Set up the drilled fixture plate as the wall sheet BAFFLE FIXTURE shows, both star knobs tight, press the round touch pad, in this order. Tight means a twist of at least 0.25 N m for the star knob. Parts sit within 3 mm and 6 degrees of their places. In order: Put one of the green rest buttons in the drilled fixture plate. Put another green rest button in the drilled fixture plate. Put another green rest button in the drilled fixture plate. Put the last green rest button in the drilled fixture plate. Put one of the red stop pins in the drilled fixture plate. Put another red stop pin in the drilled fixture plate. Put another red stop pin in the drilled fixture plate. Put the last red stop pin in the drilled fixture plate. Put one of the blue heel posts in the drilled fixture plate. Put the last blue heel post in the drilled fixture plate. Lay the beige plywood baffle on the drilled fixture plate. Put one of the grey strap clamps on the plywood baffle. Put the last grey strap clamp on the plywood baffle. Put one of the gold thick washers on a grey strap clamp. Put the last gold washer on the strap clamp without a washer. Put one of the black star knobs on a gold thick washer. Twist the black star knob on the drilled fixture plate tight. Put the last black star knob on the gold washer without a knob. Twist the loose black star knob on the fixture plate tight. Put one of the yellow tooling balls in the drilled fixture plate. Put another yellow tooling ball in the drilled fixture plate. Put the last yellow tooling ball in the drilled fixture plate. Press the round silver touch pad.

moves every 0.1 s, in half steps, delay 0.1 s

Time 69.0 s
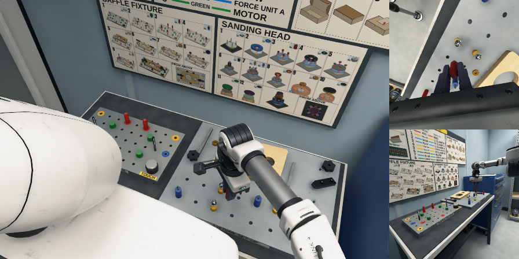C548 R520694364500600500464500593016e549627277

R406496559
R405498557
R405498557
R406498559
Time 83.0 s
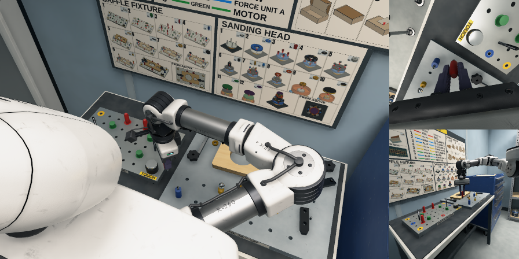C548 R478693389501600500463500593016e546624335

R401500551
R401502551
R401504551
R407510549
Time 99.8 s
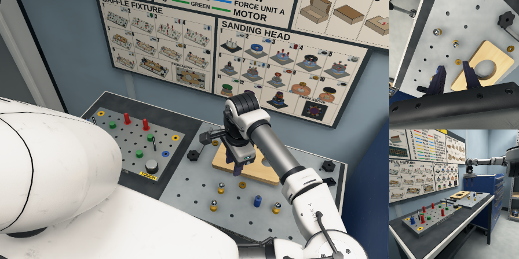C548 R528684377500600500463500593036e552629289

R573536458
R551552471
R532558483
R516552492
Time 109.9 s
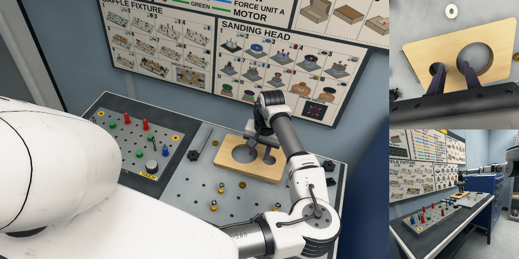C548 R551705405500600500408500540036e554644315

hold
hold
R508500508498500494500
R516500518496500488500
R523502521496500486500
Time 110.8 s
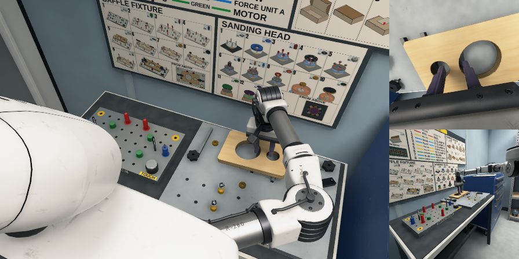C548 R556708410509599496409510540036e553643322

R502520498
R500512498
hold
hold
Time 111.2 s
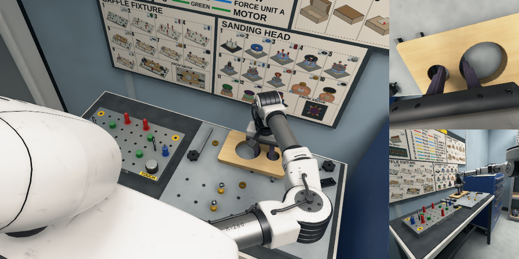C548 R556712409510599496409511540036e553645322

R500500500500500500474
hold
hold
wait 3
R502496500
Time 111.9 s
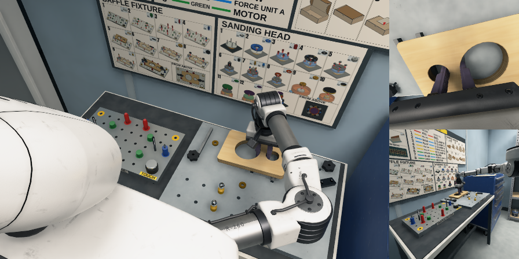C548 R556712409510599496409510540024e553645322

R500484500
R500466500
R496444502502500504500
R486428504504500508500
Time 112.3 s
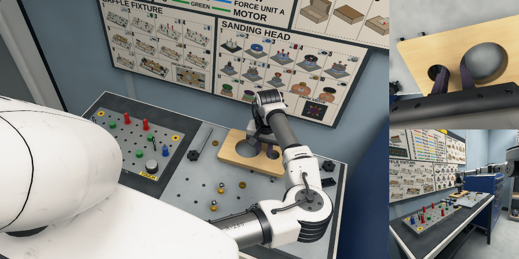C548 R556709409510599495409511540023e553643322

R458426509504502510500
R428434512504500508500
R404454517504500508500e496492512
R396472517504500508500e495500522
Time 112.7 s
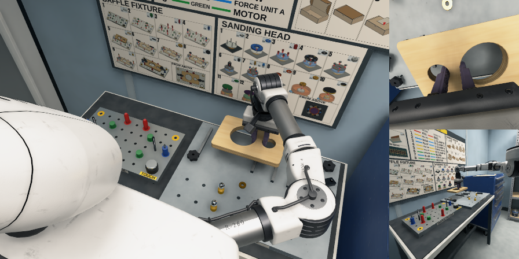C548 R548695411504600499409505540023e552638322

R393486521502500506500
R393492523
R391494521
R390496519500500502500
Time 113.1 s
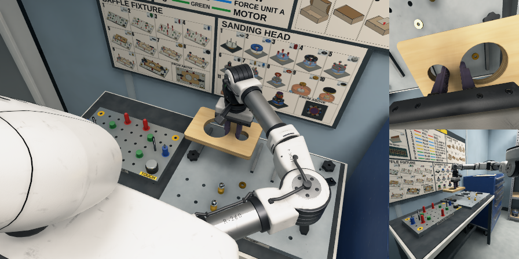C548 R526691415501600500409501540023e550637328

R390496519
R390496517
R388498517
R388498519
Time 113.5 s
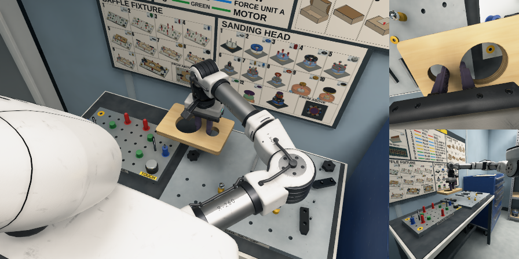C548 R503691419501600500409501541023e546636340

R389498521
R388498519
R388498519
R388498519
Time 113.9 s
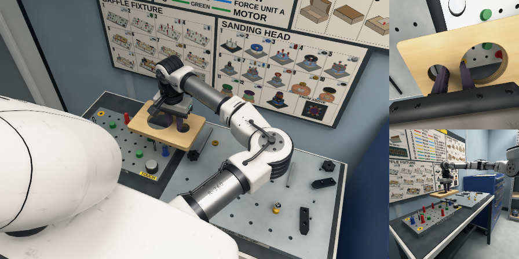C548 R480691424501600500409501541023e537634354

R394500517
R402502515
R414504512
R426504510
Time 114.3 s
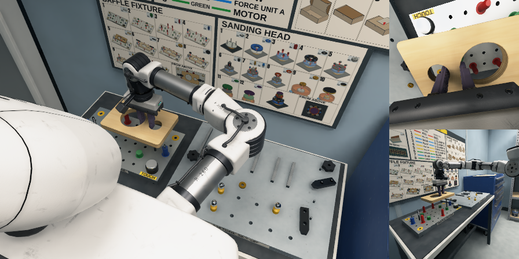C548 R458691427501600500409501541023e525634367

R442508508
R458514505
R476516503
R490516500
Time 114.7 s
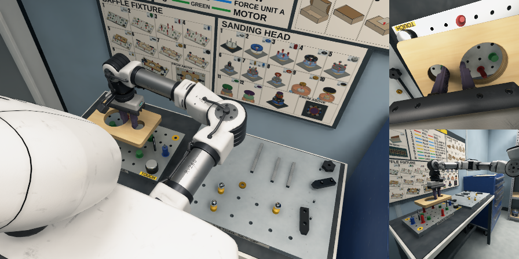C548 R445694429501600500409501541023e517635374

hold
hold
hold
R500504500500496500500
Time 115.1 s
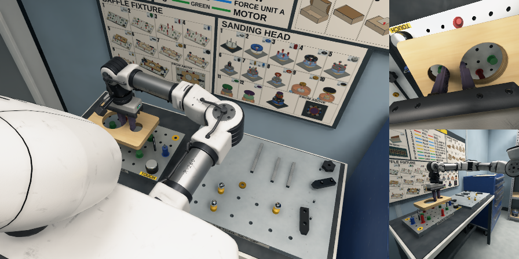C548 R444696429500600500409500541023e516636375

R502512500500494500500
R502518500
R502522498
R500522498
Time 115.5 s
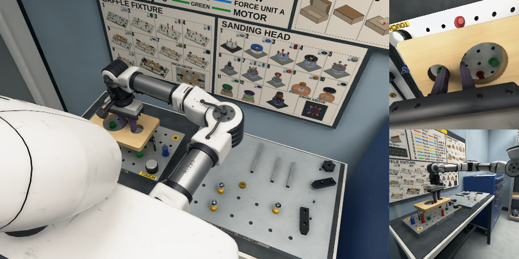C548 R444699429501600500408501538023e516637375

R500522500
R498522500
R500524500
R500522500
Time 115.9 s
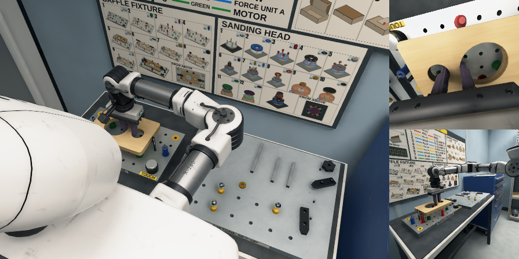C548 R444704429501600500408501538023e516640375

R500518500
R500516500
R500516500
R500516500
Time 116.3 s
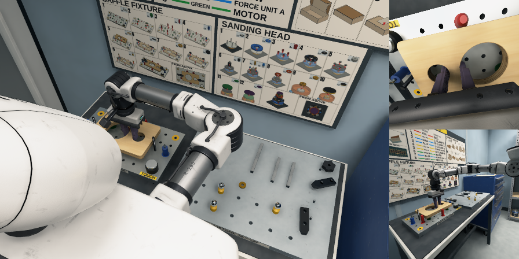C548 R444709429501600500408501538023e516642376

R500512500
R500506500
hold
hold
R500498500
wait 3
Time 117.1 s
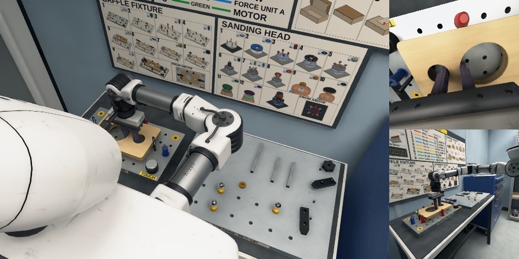C548 R444711429500600500408500538023e516643376

R500500500500500500514
R500500500500500500513
hold
hold
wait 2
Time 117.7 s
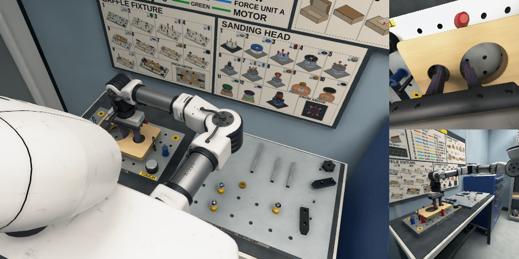C548 R444711429500600500408500538037e516643376

R500496500
R500484500
R504466500
R516444498500504500500
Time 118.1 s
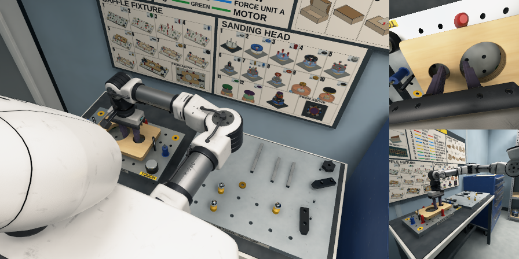C548 R444708429500600500408500538036e516642376

R536432491500508500500
R568440482500512500500
R589456474500514500505
R603472469500516500500
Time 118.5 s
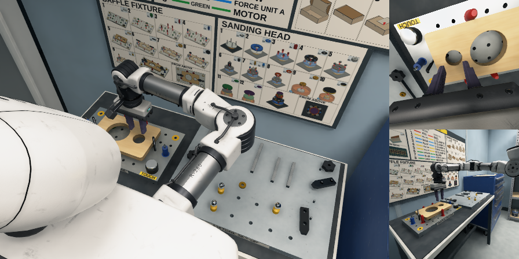C548 R454696426500600501410500544036e522636371

R607484467500516500500
R607492465500516500500
R605498465498516500497
R605500467498516500500
